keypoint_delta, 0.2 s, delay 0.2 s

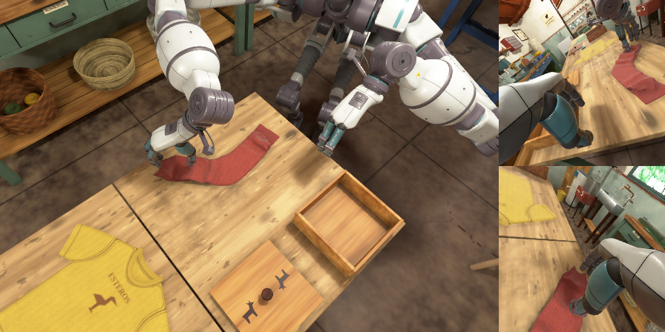R -187 807 476, -2 100 0, -100 -2 1, 69, tips 22 13 153, 30 104 155, 6 102 154. L 258 743 516, -11 98 -14, 61 17 77, 59, tips 21 -18 153, 30 -98 155, 5 -98 154. Camera 855, 3 87 50, 100 -4 0

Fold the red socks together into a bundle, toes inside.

R496513498484499502517500500t500508500i500490500m500491500 L500500500t500500500i500500500m500500500
